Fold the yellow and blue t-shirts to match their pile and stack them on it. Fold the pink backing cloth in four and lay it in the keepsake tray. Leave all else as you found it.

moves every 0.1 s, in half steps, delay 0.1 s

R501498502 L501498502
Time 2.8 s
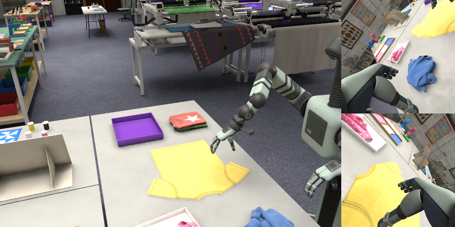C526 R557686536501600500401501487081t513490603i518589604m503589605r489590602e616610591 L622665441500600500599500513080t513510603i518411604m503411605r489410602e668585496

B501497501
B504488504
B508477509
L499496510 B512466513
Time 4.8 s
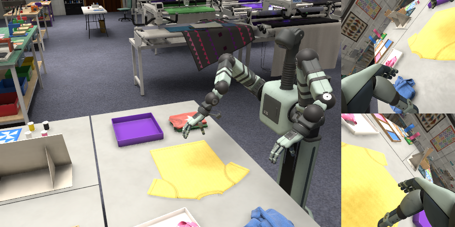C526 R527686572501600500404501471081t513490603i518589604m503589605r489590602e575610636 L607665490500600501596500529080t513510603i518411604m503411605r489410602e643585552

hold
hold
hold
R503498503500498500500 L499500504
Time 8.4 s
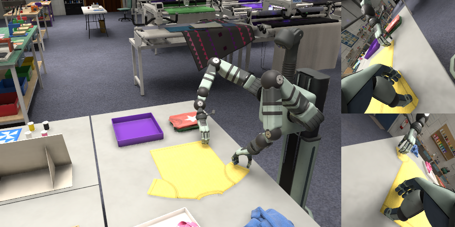C526 R545716609500600500513500401046t513510604i517569605m504568605r490569602e567628685 L585715548500600500574500432046t513490604i517432605m504432605r490431602e608606546

hold
hold
R504498499
L504498499
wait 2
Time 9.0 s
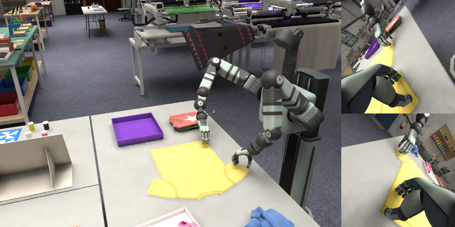C526 R545716609500600500513500401046t513510604i517569605m504568605r490569602e568628685 L585715548500600500574499432046t513490604i517432605m504432605r490431602e608606545

hold
R502504499 L500504500
R501508498 L498510499
R501512496 L498514499
R503512497 L498514499
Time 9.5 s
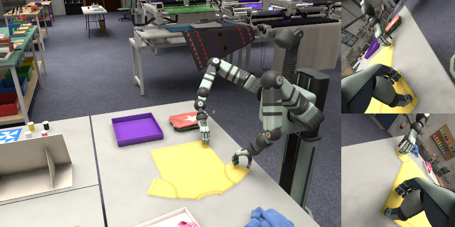C526 R545717609500600500513500401046t513510604i517569605m504568605r490569602e567629685 L585716548500600500574499432046t513490604i517432605m504432605r490431602e607607545

R502512499 L499512502
R501510498 L499512502
R501506498
Rm500501500 Lm500499500
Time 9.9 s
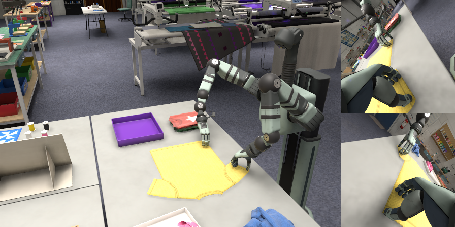C526 R545719608500600500513500401046t513510604i517569605m504568605r490569602e566630684 L584719548500600500574500432045t513490604i517433605m504433605r490431602e605609544

Lt500499500i500499500
Rt500501500 Lm500498500
Li500498500
Rt500502500i500498500m500499500r500498500 Lt500498500i500501500m500501500r500502500
Rt500505500i500497500r500495500 Lt500495500i500502500m500501500r500505500
Rt501515499i500492500m500496500r500494500 Lt501486499i500507500m500503500r500506500
Rt501524495i500487498m500494499r500495500 Lt501478496i500512498m500506499
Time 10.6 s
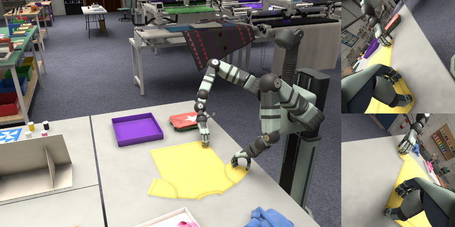C526 R545719608500600500513500401045t513510604i517567605m504567605r490567602e566630684 L584719548500600500574500432044t513490604i517433605m504432605r490433602e605609544

Rt502527493i500485497m500491499r500495500 Lt502474494i500516498m500508499r500504500
Ri500487498m500491499r500493500 Lt502480494i500514497m500509499r500506500
Rt500504500i500495500r500493500 Lt500494499i500507499r500507500
Rt499496502m500498500 Lt500502501i500502500m500503500r500505500
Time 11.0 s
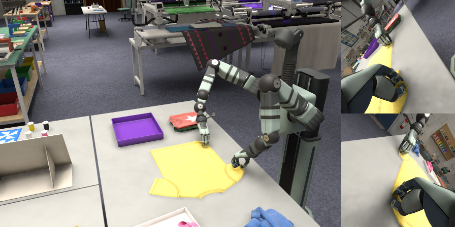C526 R545720608500600500513500401006t514537599i517552603m504558604r490560602e566630684 L584719548500600500574500432007t514464600i517447603m504441604r490439602e605610544

Rt499489504i500504501m500501501r500501500 Lt499509503i500497501m500499501r499500500
Rt499484504i500508501m500504501r500504500 Lt499515504i500493502m500497502r500496500
Rt499485504i500509502m500504502r500505500 Lt499516504i500491502m500496502r500495500
Rt499490502i500508501m500504501 Lt499512502i500491502
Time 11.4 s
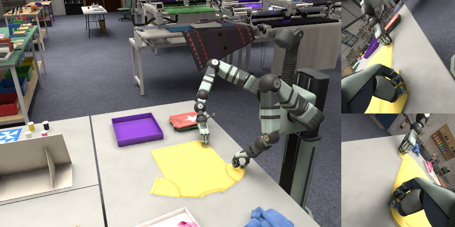C526 R545720608500600500513500401015t513528603i517554604m504557604r490558602e566630684 L584719548500600500574500432014t513471602i517447604m504442604r489442602e605610544

Rt500494501i500506501m500504501 Lt499509501i501492501m500496501
Rt500496500i500505500 Lt499507501
Rm499503501 Li501495501
Rt500501500i500498500m500498500r500498500 Lt500499500i500499500m500499500r500503500
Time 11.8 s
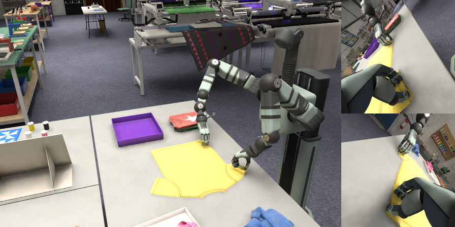C526 R545719608500600500513500401030t513519604i517561605m504561605r490561602e566630684 L584719548500600500574500432031t512483604i518439605m504439605r490439602e605609544

Rt501509499i500496500m500499500r500495500 Lt501489498i499504499m500503499r500506500
Rt502519495i500490498m500496499 Lt502480495i499510498m500505499
Rt503527490i500486496m500493498 Lt503473491i499514497m500508498
Rt503527488i500484495m500491498r500497500 Lt503473488i500516495m500509497
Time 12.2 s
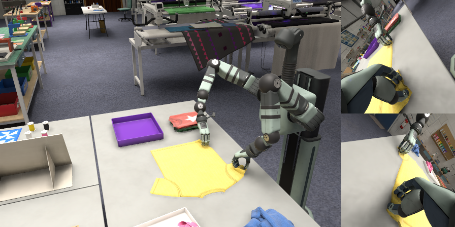C526 R545720608500600500513500401020t513526603i517557605m503560604r490557602e566630684 L584719548500600500574500432020t513475603i517442604m504441604r490443602e605609544

Rt502516493r500497500 Lt502483492i500512496m500508498r500503500
Rt501508497i500492498r500497500 Lt501491497i500509498r500504500
Rt501509496i499490497m500495499r500496500 Lt501488495i500511497m500505499
Rt500508497i499490497 L502502499t501489495m500505499r500503500
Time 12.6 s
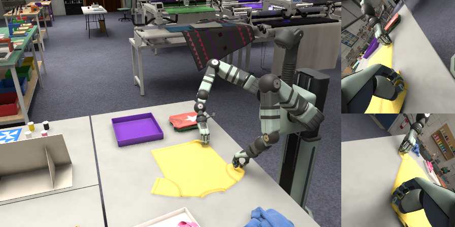C526 R545720608500600500513500401000t515541599i518551603m503554603r490554602e566630684 L584719548500600500574500432001t514461599i517448603m504448603r490447602e605610544

Rt501514493i499487495m500493498r500497500 Lt502484492i499514495m500507498r500503500
Rr500498500 Lt501485492i499514495m500507498r500503500
Rt502516492i500485495m501492498r500498500 Lt502483491i499516494m500507498
Rt502518490i500483494m501491497 Lt503481489i500517493m501508497r500502500
Rt502519489i499482493m501490497r500498500 Lt503480489i500518493m501508497r500502500
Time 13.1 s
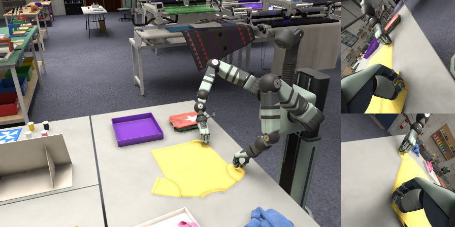C526 R545720608500600500513500401000t515541600i518551604m503553604r490549602e566630684 L584719548500600500573500432000t514461600i516448604m503449604r490450602e605610544

Rt502520488 Lm501508497
Ri499481492m500490496r500498500 Lt503479488m500509497
Rm500490496 Li500519492r500502499
Rt504520488
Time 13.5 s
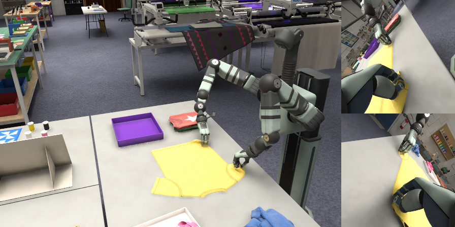C526 R545720608500600500513500401000t512541600i513551605m503552605r490548602e566630684 L584719548500600500573500432000t514461600i517448605m504450604r490451603e605609544

Rm501490496r500499500 Lm500509496
Rt504521488 Lt501479487m500508496r500502500
Lt501479488i493517493
R502500501i503480492 L504502499
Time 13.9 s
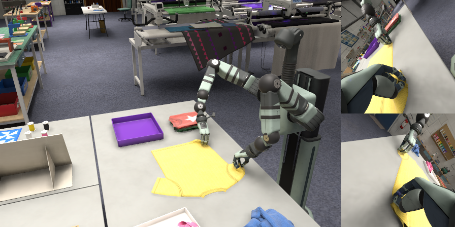C526 R545719608500600500513500401000t513541600i514551605m504552605r490547602e566630684 L584719548500600500574500432000t515459600i524450604m503452604r490454602e605610544

R502496501503500497500t504521487m500489495r500499500 L502492499501500496500i493518493r500501500
R500490500504500495500i502479491 L501482498502500494500i494519492m501509497r500502500
R498486499502500494500r500499500 L499476498502500492500t503479487i495520491
R500484500502500492500t503522487 L499472498502500492500i494520491m502509496
